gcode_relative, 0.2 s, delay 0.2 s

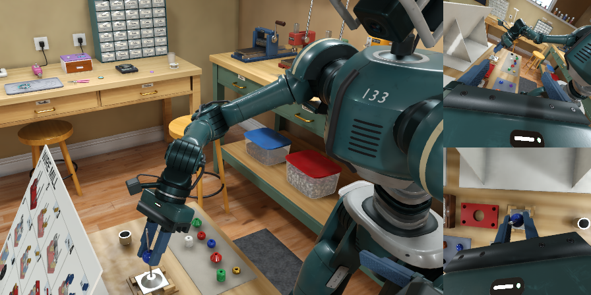R 536 -11 78, 43 23 -87, 47 -88 0, 25. L 337 314 246, 24 -96 -17, -95 -27 17, 110. Base. Camera 597 636 630, -28 -85 -44, -95 31 0

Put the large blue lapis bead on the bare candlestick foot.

T1 G91 G1 X-0.6 Y0.3 Z-10.2 A0.0 B0.0 C0.0 S40.3
